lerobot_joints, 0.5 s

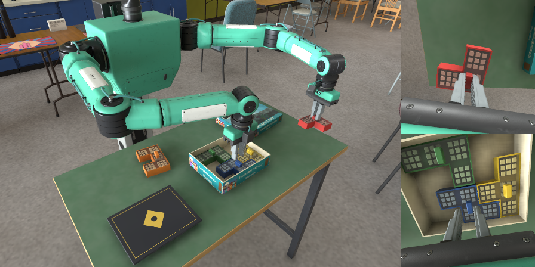R joints 86 9 -88 77 -94 90 70, 630 47 81, 0 0 -100, 3 100 0, 21. L joints 90 52 -89 76 89 -91 -76, 685 421 116, 0 0 -100, -99 17 0, 11. Torso joints 600. Base. Camera 1099 -500 681, -63 51 -59, 63 78 0
{"right_j1.pos": 86.0, "right_j2.pos": 8.7, "right_j3.pos": -88.2, "right_j4.pos": 76.8, "right_j5.pos": -94.3, "right_j6.pos": 90.2, "right_j7.pos": 69.5, "right_grip.pos": 19, "left_j1.pos": 90.2, "left_j2.pos": 51.7, "left_j3.pos": -89.0, "left_j4.pos": 76.0, "left_j5.pos": 89.3, "left_j6.pos": -91.0, "left_j7.pos": -75.5, "left_grip.pos": 10, "t1.pos": 600.1, "forward.pos": 0.0, "left.pos": 0.0, "turn_left.pos": 0.0}

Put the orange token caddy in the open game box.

{"right_j1.pos": 87.1, "right_j2.pos": 21.5, "right_j3.pos": -86.6, "right_j4.pos": 99.6, "right_j5.pos": -92.2, "right_j6.pos": 92.6, "right_j7.pos": 82.9, "right_grip.pos": 26, "left_j1.pos": 90.7, "left_j2.pos": 50.0, "left_j3.pos": -89.7, "left_j4.pos": 91.5, "left_j5.pos": 90.3, "left_j6.pos": -90.7, "left_j7.pos": -25.9, "left_grip.pos": 0, "t1.pos": 598.0, "forward.pos": 0.2, "left.pos": 0.1, "turn_left.pos": 0.0}
